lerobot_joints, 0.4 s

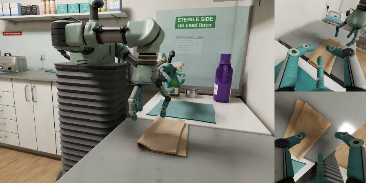R joints 93 65 -93 72 -125 110 -34, 509 -533 953, 0 -1 -100, -99 -11 0, 89, tips 0 -53 147, 45 26 147, -45 27 147. L joints 58 -8 -61 80 50 -50 154, 567 -304 1012, 44 -83 -34, -60 -55 58, 36, tips 0 26 146, 23 -13 147, -23 -13 146. Torso joints 357. Camera 655 -1090 1142, -29 93 -21, 95 30 2
{"right_j1.pos": 93.1, "right_j2.pos": 64.5, "right_j3.pos": -92.6, "right_j4.pos": 72.0, "right_j5.pos": -125.0, "right_j6.pos": 110.1, "right_j7.pos": -34.3, "right_grip.pos": 63, "right_thumb_x.pos": 0.0, "right_thumb_y.pos": -52.7, "right_thumb_z.pos": 146.7, "right_index_x.pos": 45.1, "right_index_y.pos": 26.4, "right_index_z.pos": 146.8, "right_middle_x.pos": -45.4, "right_middle_y.pos": 26.5, "right_middle_z.pos": 147.0, "left_j1.pos": 58.4, "left_j2.pos": -8.3, "left_j3.pos": -60.7, "left_j4.pos": 79.8, "left_j5.pos": 50.3, "left_j6.pos": -50.2, "left_j7.pos": 153.6, "left_grip.pos": 26, "left_thumb_x.pos": 0.0, "left_thumb_y.pos": 26.1, "left_thumb_z.pos": 146.4, "left_index_x.pos": 22.9, "left_index_y.pos": -13.3, "left_index_z.pos": 146.5, "left_middle_x.pos": -22.5, "left_middle_y.pos": -12.9, "left_middle_z.pos": 146.3, "t1.pos": 357.4}

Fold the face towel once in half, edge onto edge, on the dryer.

{"right_j1.pos": 87.3, "right_j2.pos": 66.6, "right_j3.pos": -90.3, "right_j4.pos": 76.8, "right_j5.pos": -123.8, "right_j6.pos": 105.1, "right_j7.pos": -23.0, "right_grip.pos": 63, "right_thumb_x.pos": 0.0, "right_thumb_y.pos": -53.0, "right_thumb_z.pos": 146.7, "right_index_x.pos": 45.4, "right_index_y.pos": 26.6, "right_index_z.pos": 146.8, "right_middle_x.pos": -45.8, "right_middle_y.pos": 26.8, "right_middle_z.pos": 147.0, "left_j1.pos": 58.4, "left_j2.pos": -8.3, "left_j3.pos": -60.7, "left_j4.pos": 79.7, "left_j5.pos": 50.3, "left_j6.pos": -50.1, "left_j7.pos": 153.6, "left_grip.pos": 25, "left_thumb_x.pos": 0.0, "left_thumb_y.pos": 26.4, "left_thumb_z.pos": 146.3, "left_index_x.pos": 22.8, "left_index_y.pos": -13.4, "left_index_z.pos": 146.6, "left_middle_x.pos": -22.8, "left_middle_y.pos": -13.2, "left_middle_z.pos": 146.2, "t1.pos": 357.4}
